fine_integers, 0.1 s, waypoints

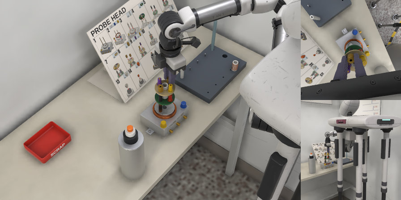R 603 19 188, 0 0 -100, -98 22 0, 17. Base. Camera -97 766 1258, 48 -45 -76, -70 -72 -1
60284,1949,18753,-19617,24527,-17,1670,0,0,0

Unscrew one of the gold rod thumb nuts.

60278,1961,18816,-25521,18301,-12,1165,54,41,-1
